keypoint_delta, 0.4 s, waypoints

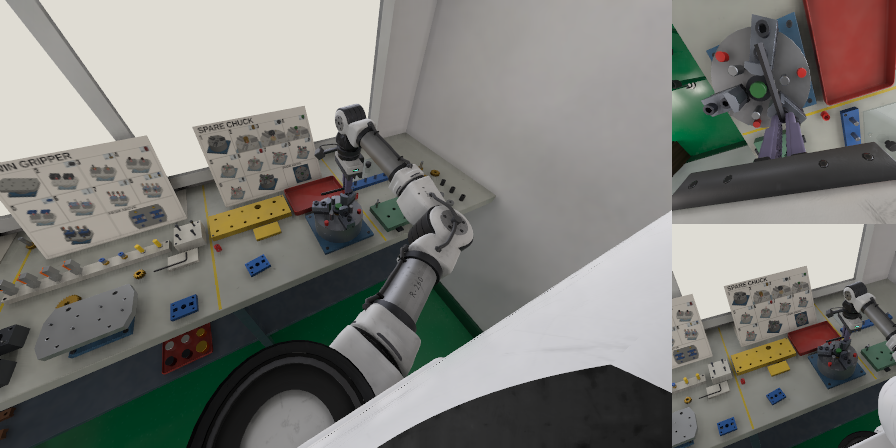R 37 478 583, 0 100 1, -33 -1 94, 7. Base. Head -26 49. Camera 1479, 0 75 66, 100 0 0

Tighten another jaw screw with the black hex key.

R500499501482500506518500490 B500500500
